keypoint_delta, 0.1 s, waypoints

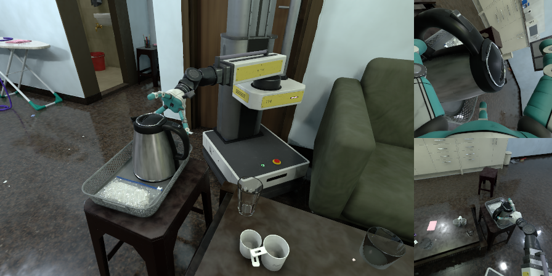R -159 347 653, -41 34 -85, -85 -48 22, 142, tips 0 -100 134, 87 50 135, -87 50 135. Camera 625, 1 53 85, 100 -2 0

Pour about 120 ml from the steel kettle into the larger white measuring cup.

R500502500500501501500499499i500500500m500500500
